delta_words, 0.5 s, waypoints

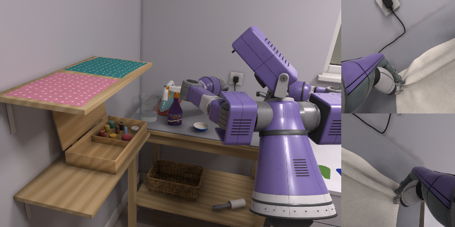R 597 649 1535, -2 100 -7, 23 7 97, 0, tips 15 42 125, 21 51 126, 7 51 126, -12 47 122. L 329 650 1580, 0 100 3, -10 3 -99, 0, tips 14 -40 125, 21 -50 126, 5 -49 125, -13 -47 121. Base. Camera 676, 2 40 92, 100 -6 0

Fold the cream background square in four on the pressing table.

R right 1 down 2 away 5 open 31t501481499i499518500m496517499r500520500 L right 1 down 6 away 4 tipnear 2 open 49t500526500i499472499m499470499r500471500 B500500500
